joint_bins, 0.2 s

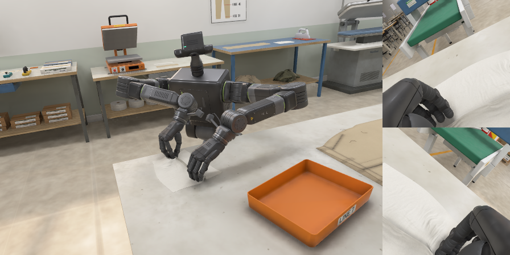R joints 119 0 -99 94 -113 96 -56, 527 74 865, 13 8 -99, 87 -48 8, 0, tips 16 32 124, 20 46 124, 5 47 124, -13 47 121, -28 49 110. L joints 123 57 -111 97 99 -37 11, 612 223 866, 9 -19 -98, -86 48 -17, 22, tips 16 -31 123, 21 -67 125, 4 -69 125, -12 -67 122, -28 -69 109. Torso joints 142. Camera 1380 584 1407, -83 -41 -39, -42 91 -6

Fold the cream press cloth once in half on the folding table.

128 128 128 128 128 128 128 0 128 128 128 128 128 128 128 128 128 128 128 128 128 128 128 128 128 128 128 128 128 128 91 128 130 128 128 128 129 128 130 129 128 128 128 128 128 128 128
